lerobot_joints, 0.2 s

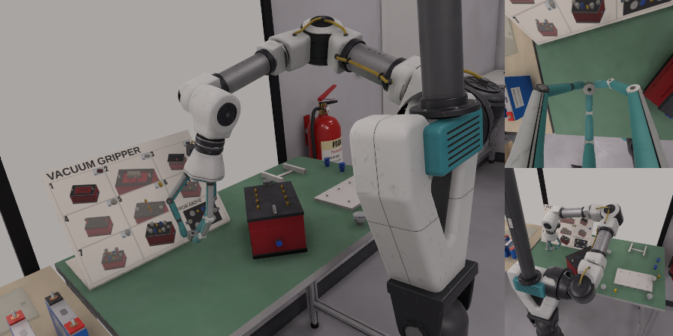R joints 118 10 -105 101 -84 63 42, 464 172 112, 25 22 -94, -60 -73 -33, 21, tips 0 -16 199, 15 9 199, -14 9 199. Torso joints 303. Base. Camera -241 547 517, 74 -59 -33, -66 -74 -13
{"j1.pos": 118.0, "j2.pos": 9.7, "j3.pos": -104.6, "j4.pos": 101.4, "j5.pos": -84.1, "j6.pos": 62.7, "j7.pos": 41.6, "grip.pos": 12, "thumb_x.pos": 0.0, "thumb_y.pos": -16.0, "thumb_z.pos": 199.0, "index_x.pos": 15.3, "index_y.pos": 9.1, "index_z.pos": 199.2, "middle_x.pos": -13.7, "middle_y.pos": 8.8, "middle_z.pos": 199.2, "t1.pos": 302.9, "forward.pos": 0.0, "left.pos": 0.0, "turn_left.pos": 0.0}

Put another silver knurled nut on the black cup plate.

{"j1.pos": 118.9, "j2.pos": 12.1, "j3.pos": -104.5, "j4.pos": 104.2, "j5.pos": -83.2, "j6.pos": 63.4, "j7.pos": 29.3, "grip.pos": 3, "thumb_x.pos": 0.0, "thumb_y.pos": -8.7, "thumb_z.pos": 196.9, "index_x.pos": 6.0, "index_y.pos": 3.3, "index_z.pos": 196.1, "middle_x.pos": -3.9, "middle_y.pos": 2.6, "middle_z.pos": 195.4, "t1.pos": 304.9, "forward.pos": 0.0, "left.pos": 0.0, "turn_left.pos": 0.0}
